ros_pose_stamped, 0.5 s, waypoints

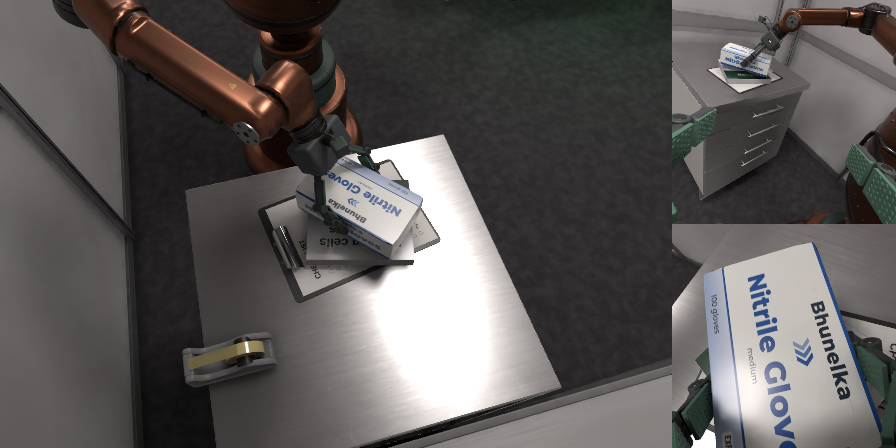R 576 -586 81, 57 -2 -82, -4 -100 0, 119. L 438 64 279, -8 -94 -33, -100 7 4, 138. Camera 767 -987 839, -24 40 -88, 86 51 -1
right_pose: {position: {x: 0.5757, y: -0.5857, z: 0.0805}, orientation: {x: 0.954, y: -0.022, z: 0.300, w: 0.005}}
right_gripper: {position: 0.1193}
left_pose: {position: {x: 0.4383, y: 0.0639, z: 0.2791}, orientation: {x: 0.565, y: -0.590, z: 0.383, w: 0.432}}
left_gripper: {position: 0.1380}

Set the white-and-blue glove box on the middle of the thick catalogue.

right_pose: {position: {x: 0.5808, y: -0.5849, z: 0.0820}, orientation: {x: 0.940, y: 0.160, z: 0.298, w: -0.051}}
right_gripper: {position: 0.1110}
left_pose: {position: {x: 0.4378, y: 0.0641, z: 0.2793}, orientation: {x: 0.565, y: -0.590, z: 0.383, w: 0.431}}
